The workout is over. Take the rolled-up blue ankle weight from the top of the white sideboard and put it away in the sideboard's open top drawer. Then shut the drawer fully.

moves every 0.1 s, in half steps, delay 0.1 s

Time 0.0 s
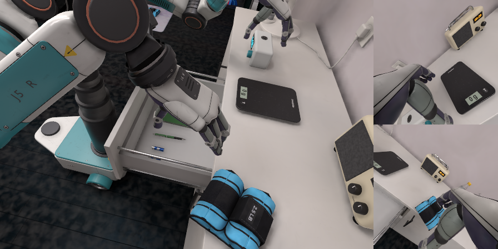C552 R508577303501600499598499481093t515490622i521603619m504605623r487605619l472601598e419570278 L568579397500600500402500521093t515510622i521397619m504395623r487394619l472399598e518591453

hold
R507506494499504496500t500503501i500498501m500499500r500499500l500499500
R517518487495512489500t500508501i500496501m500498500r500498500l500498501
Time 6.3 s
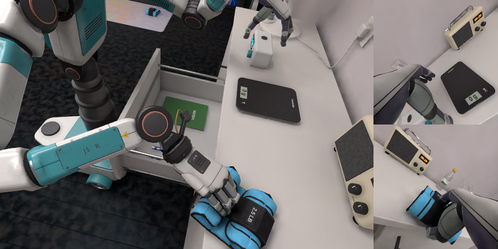C552 R528618291532592479578462450052t516522621i521590622m504589623r487591621l473589604e417591284 L568579397500600500402500521093t515510622i521397619m504395623r487394619l472399598e518591453

R501484498e503488495
R502484500
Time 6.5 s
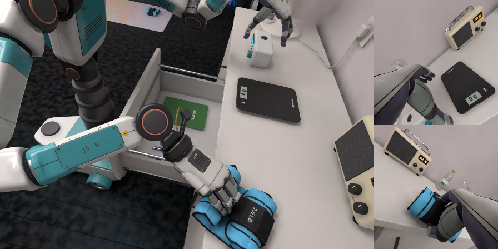C552 R528616291532592479578462450046t516526620i521588623m504586623r487590621l473588605e417590283 L568579397500600500402500521093t515510622i521397619m504395623r487394619l472399598e518591453

R500482500t502525490i500481500m500489498l500498501
R500478502t502522491i500482500
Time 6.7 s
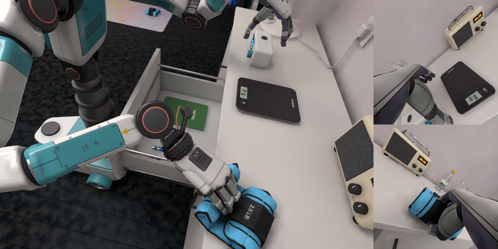C552 R529615290531593479578462450035t516531620i521584623m504579623r487590621l473587605e418590283 L568579397500600500402500521093t515510622i521397619m504395623r487394619l472399598e518591453

R499472502
R497466503t503525489i499479498m500490498l500498501
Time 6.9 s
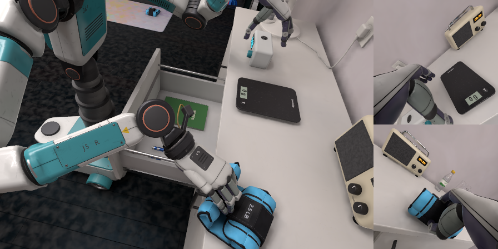C552 R529613290531593479578462450035t516531620i521583624m504579622r487590621l473586605e418589283 L568579397500600500402500521093t515510622i521397619m504395623r487394619l472399598e518591453

R497462505t503528488
R498452507t504532485i499483498m500492499
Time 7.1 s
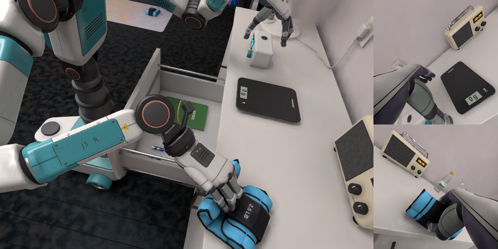C552 R529611291531593479578463450035t515528621i521580624m504577622r487590621l473585605e418589283 L568579397500600500402500521093t515510622i521397619m504395623r487394619l472399598e518591453

R497440511t504533484i500486498l500498501
R497432513
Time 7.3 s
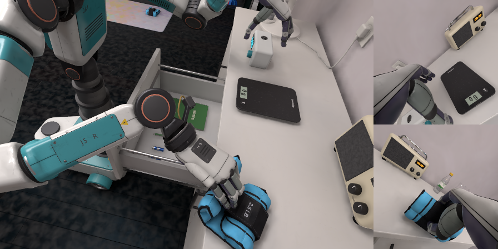C552 R528605292531593479578462450033t515528622i521576623m504576622r487590621l473584606e420587282 L568579397500600500402500521093t515510622i521397619m504395623r487394619l472399598e518591453

R498428515
R495432522m500492498l500498500
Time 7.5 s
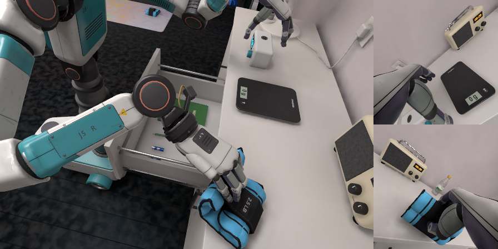C552 R528598293531593479578462450033t515529622i521577623m504576623r487590621l473583606e423586282 L568579397500600500402500521093t515510622i521397619m504395623r487394619l472399598e518591453

R491438531
R490446535t504531485
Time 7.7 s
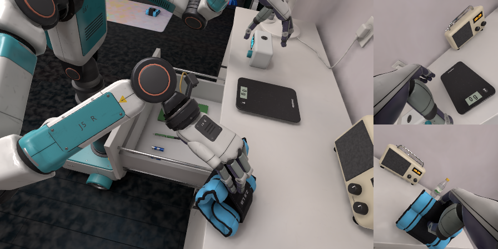C552 R528592296531593479578463450033t515529622i521577623m504577623r487590621l473581606e426586282 L568579397500600500402500521093t515510622i521397619m504395623r487394619l472399598e518591453

R492456533l499498501
R495474520l500496501
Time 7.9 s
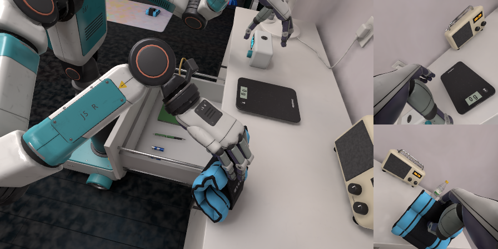C552 R527587299531593479578463450033t515529622i521577623m504577623r487590621l473581606e430586283 L568579397500600500402500521093t515510622i521397619m504395623r487394619l472399598e518591453

hold
R498492500l501500500
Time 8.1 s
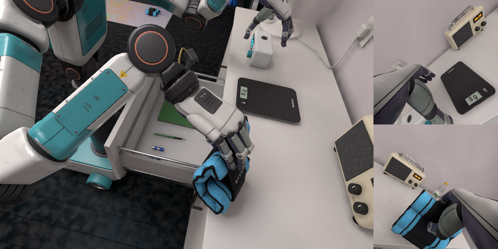C552 R527586301531593479578463450033t516529622i521577623m504577623r487590621l472579607e430587283 L568579397500600500402500521093t515510622i521397619m504395623r487394619l472399598e518591453

Rl500499500
hold
